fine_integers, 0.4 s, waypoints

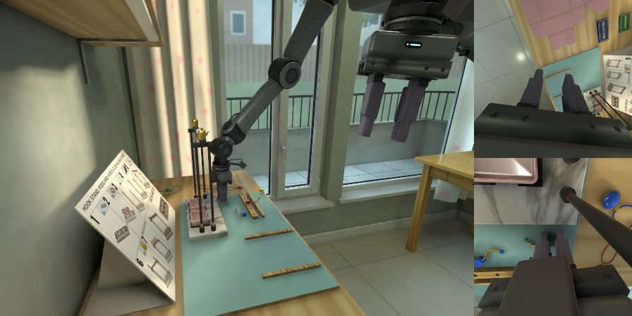R 408 -368 31, 0 -7 -100, 11 -99 7, 13. L 342 245 404, 16 0 -99, 81 -57 13, 34. Base. Camera 654 490 472, -33 -90 -30, -94 35 -2
40832,-36758,3144,30696,1720,-26,1322,34235,24498,40397,27132,14187,2206,3378,0,0,0

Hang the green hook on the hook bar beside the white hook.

40396,-36753,5544,30627,1701,54,690,34233,24474,40396,27131,14186,2204,3378,4,-28,-1
